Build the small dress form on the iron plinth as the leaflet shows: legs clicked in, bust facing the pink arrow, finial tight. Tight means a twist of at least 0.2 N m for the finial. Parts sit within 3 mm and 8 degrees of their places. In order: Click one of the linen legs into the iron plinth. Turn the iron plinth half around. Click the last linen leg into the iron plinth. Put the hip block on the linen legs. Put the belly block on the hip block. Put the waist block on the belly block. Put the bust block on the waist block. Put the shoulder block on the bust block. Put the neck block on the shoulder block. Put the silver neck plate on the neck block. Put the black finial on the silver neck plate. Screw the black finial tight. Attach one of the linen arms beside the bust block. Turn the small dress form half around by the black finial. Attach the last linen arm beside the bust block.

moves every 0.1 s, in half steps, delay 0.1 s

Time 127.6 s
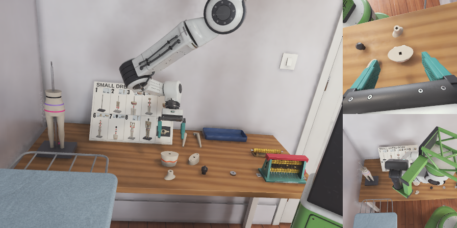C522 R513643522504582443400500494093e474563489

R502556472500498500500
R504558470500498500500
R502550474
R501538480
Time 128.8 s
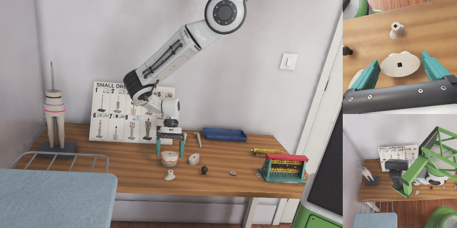C522 R514660513505582443400500491093e478570483

Re499496508
R500500500500500500460
R500498500500500500460
R500498500500500500490
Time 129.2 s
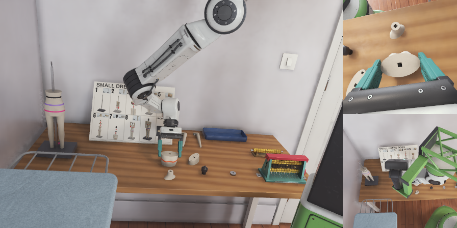C522 R514661513505582443400500492080e478570484

R500498500500500500490
R500500500500500500490
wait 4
R500488500
R500474500
R496454500500496500500
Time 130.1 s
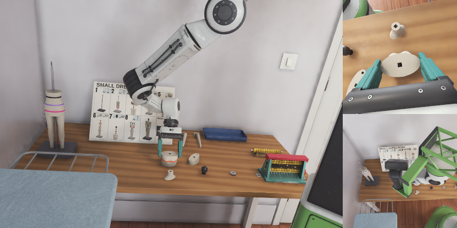C522 R514660513505582443400500492080e478569484

R490438501500490500500
R476426502498480500500
R462420500498468500500
R444420502500454500500e458466441
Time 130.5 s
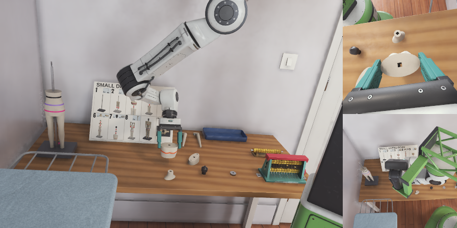C522 R511648513509582444401500484080e472565479

R432422502500444500500e458462433
R424422503498438498500e456452437
R422424503498436498500e462452436
R420424505500436500500
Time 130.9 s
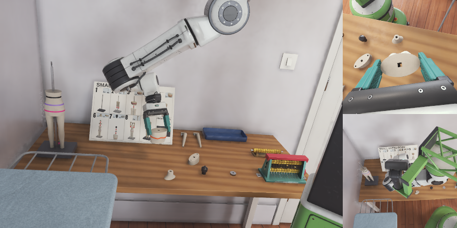C522 R498631514530582451415500447080e463557466

R422424507500436500500
R420424507500436500500
R418424507500436500500
R418424509500436500500e491472452
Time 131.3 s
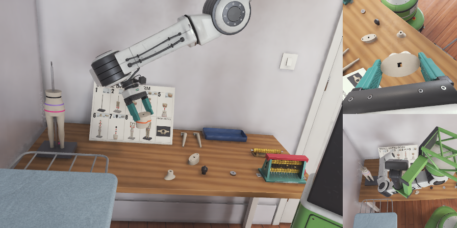C522 R483616515547582468444500417080e459551452

R418424509500436500500e491470456
R416424509500436500500e493472460
R414424510500436500500
R412424510500438500500
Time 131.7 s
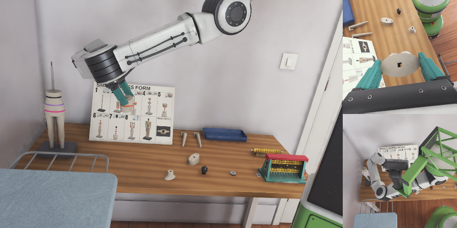C522 R465600517557582494489500401080e458545442

R412424510500436500500
R412424510500436500500
R410424508502436500500e492466474
R410424508502436500500
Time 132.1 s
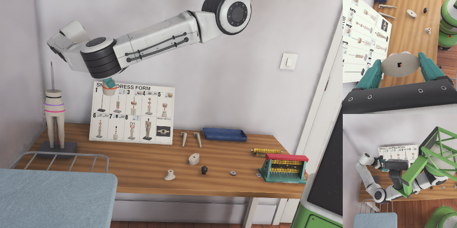C522 R443581519552582523541499409080e457539436

R408424508500436500500
R408424508500436502500
R408424506500436502500
R406426504500436500500
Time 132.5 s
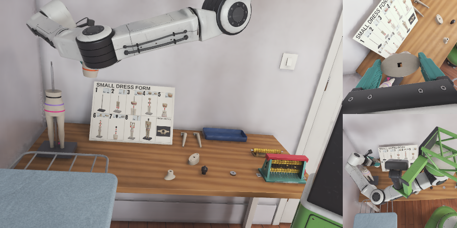C522 R424565521536582545579500438080e455531432

R406430504500438500500
R406448504500442502500
R408470502500448502500
R418496501500460502500
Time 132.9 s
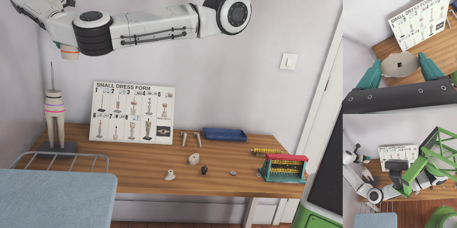C522 R403551522512582556598499480080e453523432

R430512501500470502500
R452518501500480500500
R470518500500488500500
R486510501500494502500
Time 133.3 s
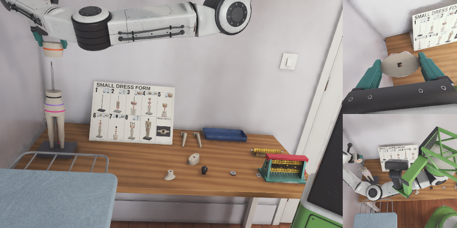C522 R388552522498582557600499504080e451521436

hold
hold
hold
R500502500
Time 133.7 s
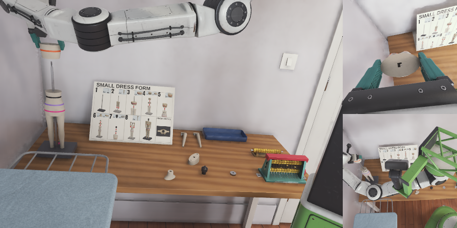C522 R386553522496582557600500506080e451522437

R502506500
R504508500
R504510500
R502510500
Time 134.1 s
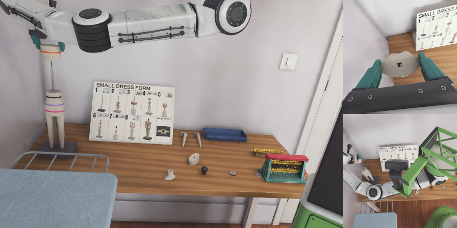C522 R387555522496582557600500506080e451523437

R500510500
R500510500
R500508500
R500506500
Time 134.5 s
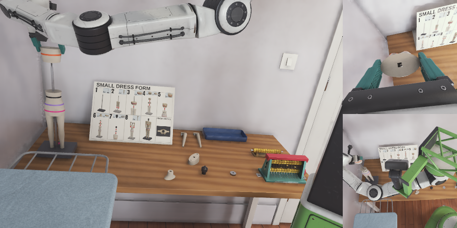C522 R387557522496582557600500506080e451524437

R500504500
hold
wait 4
R502498500
hold
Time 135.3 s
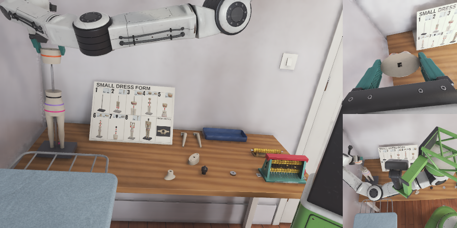C522 R387558522496582557600500506080e452525437

hold
R500502500
R500508500
R500516500e500500498
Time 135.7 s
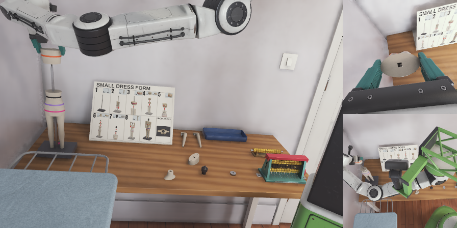C522 R387558522496582557600500506080e452525437

R502524500
R500534498498500500500
R500548500
R502564500
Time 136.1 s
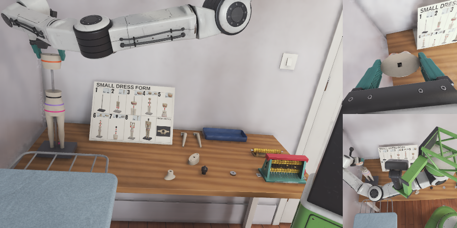C522 R386565522496582557600500506080e452527436

R502574500
R502576500
R502572502
R502556500
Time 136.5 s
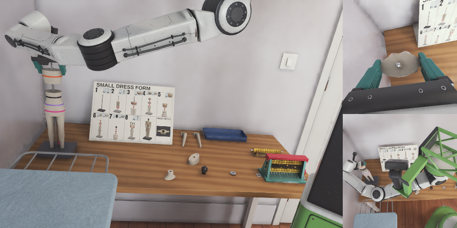C522 R386580522496582557600500506080e454535438

R502538500e506514504
R502520500e502504500
R502510500
hold
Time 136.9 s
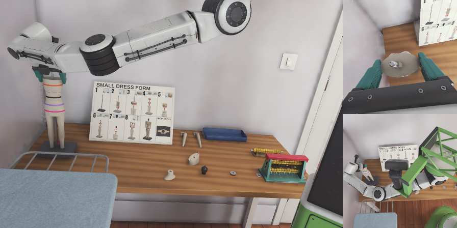C522 R386588522496582557600500506080e455539440

hold
R502502500500500500514
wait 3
R502500500
hold
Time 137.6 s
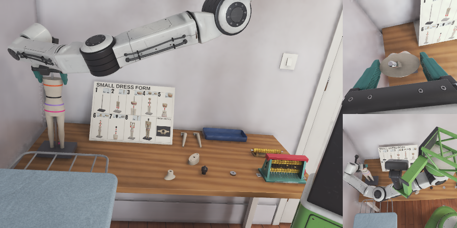C522 R387588522496582557600500506091e455539440

R500496496
R501496490
R503492478
R502490466
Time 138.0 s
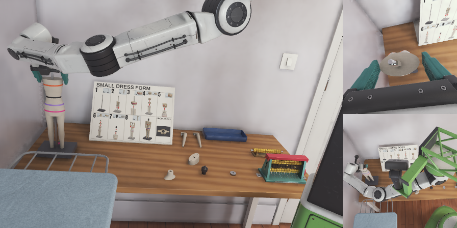C522 R387588521496582557600500506094e456539439

R503486456
R507484447500502500500
R517484449498508498479
R531484460498518498500
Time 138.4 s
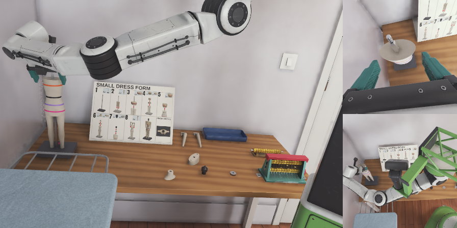C522 R388585512496582557600500506094e458539432

R551486477496532500500e506490474
R569488490492544501500
R584490501490552501500
R593492508490558503500
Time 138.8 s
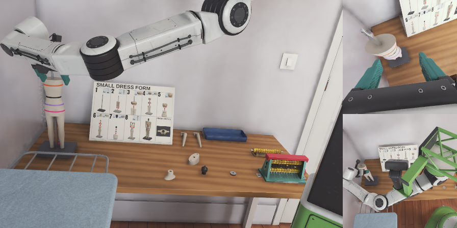C522 R398582506508584553599500484078e460538426

R595494510490562503500
R595492510490562503500e494486502
R597492508492562505500e492482503
R597492508492564507500
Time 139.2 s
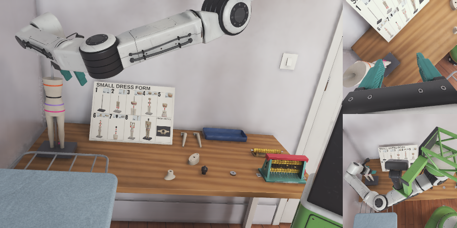C522 R418581508526588540583500444073e459536425

R595492508492564507500
R593492510492562507500
R591490510494562506500
R591492508497564508500e487484517
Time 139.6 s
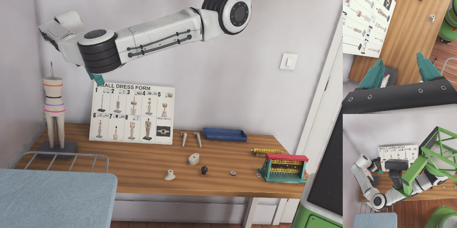C522 R438579509535591520549500413073e458534426

R589494508497564510500e487482515
R589492508499562510500e486484525
R589500510499562508500
R587516510501560508500
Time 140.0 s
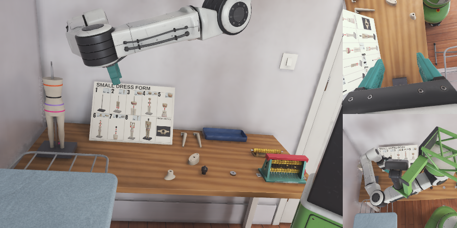C522 R454578511534594504510500401073e455530430

R585536511503560508500
R585554511503560508500
R583568513503560510500e497524544
R583578515505560510500e497526546
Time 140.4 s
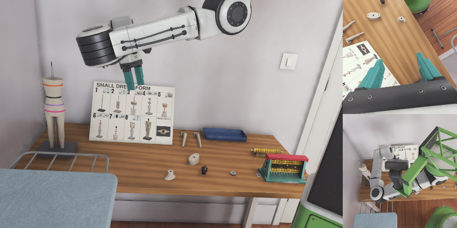C522 R475585513525596489460500408073e454533437

R583582513507560508500e501530552
R585584513506560506500
R585584515508560505500
R585584517508560505500
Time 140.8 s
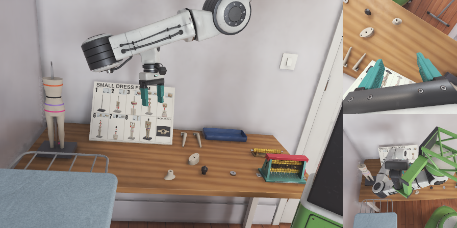C522 R493602516513598485424500435073e454540449

R583584515508560503500
R583584517510560503500
R585584517510560501500
R587584516510560501500e529536576
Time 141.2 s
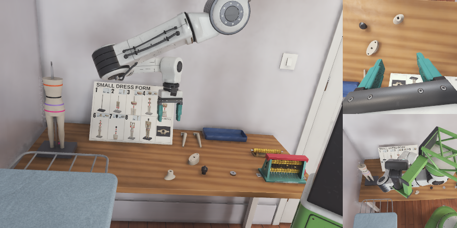C522 R511621519503599487403500475073e458549463

R585584517510560499500e533534576
R585584517512560499500
R581578515510556497500
R573568513508548497500
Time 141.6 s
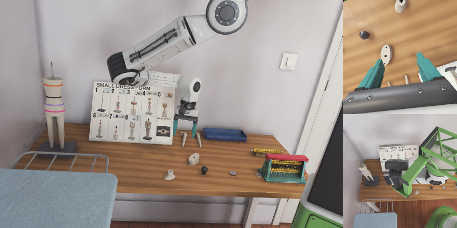C522 R530640523499600495402500520073e466557480

R557552510506538498500
R539534508506526498500
R522520505504514498500
hold
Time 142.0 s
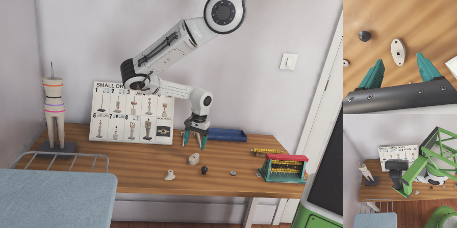C522 R541651525499600499411500546073e474563489

R502500500500502500500
hold
hold
R500508500
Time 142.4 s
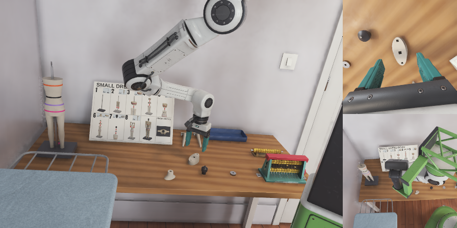C522 R543653526500600500413500550073e475564490

R500520500
R500538500
R500550500
R502554502
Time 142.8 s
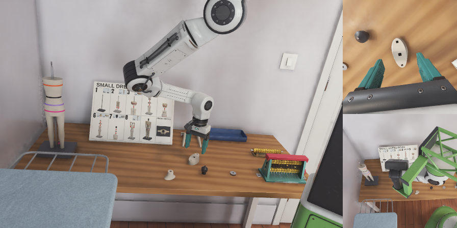C522 R543656526500600500413500550073e476565490

R502550502
R502538500
R500526500
R500516500
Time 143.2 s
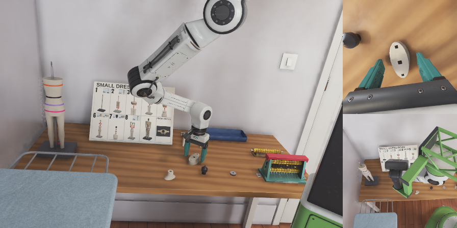C522 R544668526500600500413500550073e480570489

R500510500e502500504
Re500498504
hold
hold
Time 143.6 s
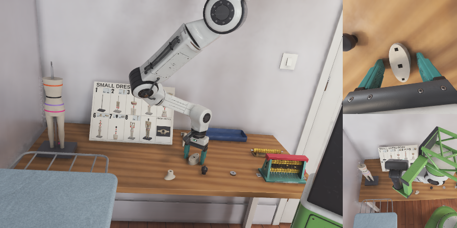C522 R544670526500600500413500550073e481570489

R500498500500500500460
R500498500500500500460
R500500500500500500460
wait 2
R500498500500500500460
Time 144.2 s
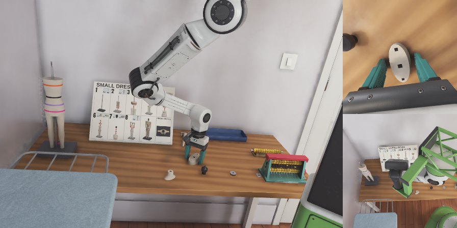C522 R543670526500600500413500550063e481570489

R500498500500500500460
R500500500500500500460
R500500500500500500490
R500500500500500500490
R500500500500500500490
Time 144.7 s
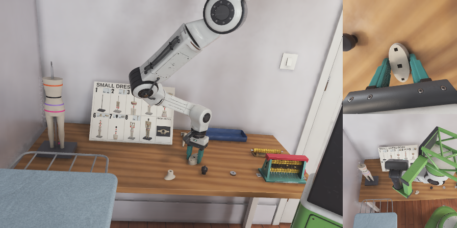C522 R543670526500600500413500550044e481570489

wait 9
R500490500
R500478500
R494458498500498500500
R488442499500494500500
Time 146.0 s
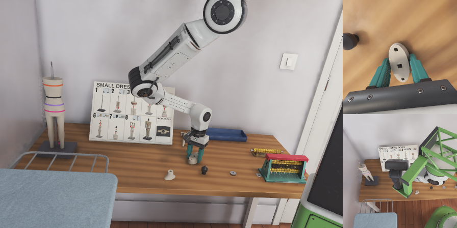C522 R543668526500600500413500550044e480569489

R470430500500488500500
R452424499500480500500
R430424497500470500500e441450458
R414426496500464500500
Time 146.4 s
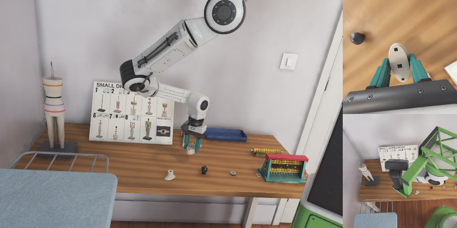C522 R539656526500600500410500544044e472563485

R402428496498462500500
R400430496498460500500
R398430497500458500500
R398430497500458500500
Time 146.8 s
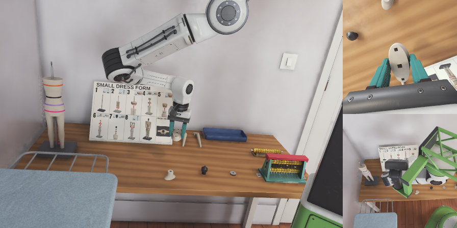C522 R517638525500600500401500515044e460551472

R400430496500460500500e470444434
R400430496500460500500e474444440
R398430497500458500500
R397430495500458500500
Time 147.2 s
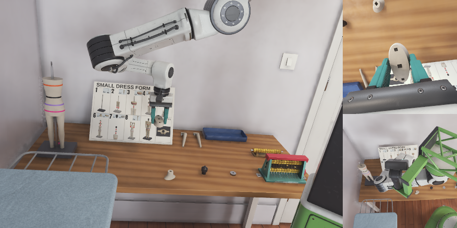C522 R495623524500600500401500484044e453539457

R399430494500458500500
R400430496500460500500
R400430498500460500500e492454468
R398428497498458500500
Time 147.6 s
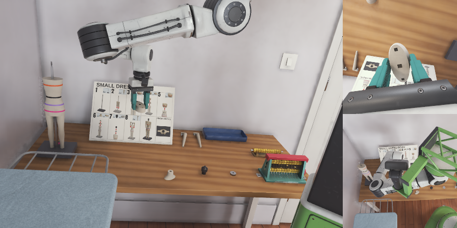C522 R473608523500600500411501455044e451530445

R400428496498458500500
R400430496500460502500
R398430497500460502500
R398430497500458500500e494458496
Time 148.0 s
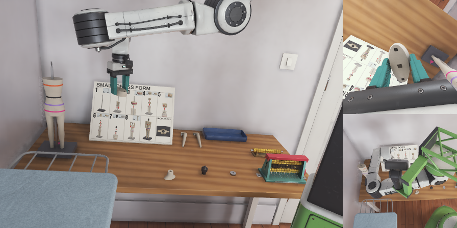C522 R452592522500600500429500430044e450521441

R400430496500458500500e492454505
R400428496500460502500e495474508
R400428496500460502500e495492518
R400430496500458502500
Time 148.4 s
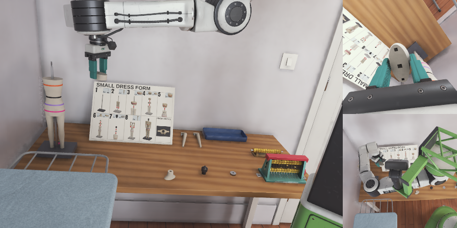C522 R432579522501600500451500413044e448514441

R400432496500458502500
R400438496500460502500
R404456496500464500500
R408476498500468500500
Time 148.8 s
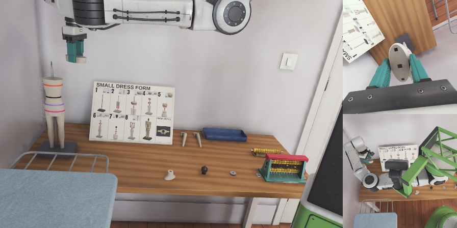C522 R408563521500600500483500401044e447508448

R420500497498474502500
R434514498498480504500
R452518499500488502500
R470516500500494502500
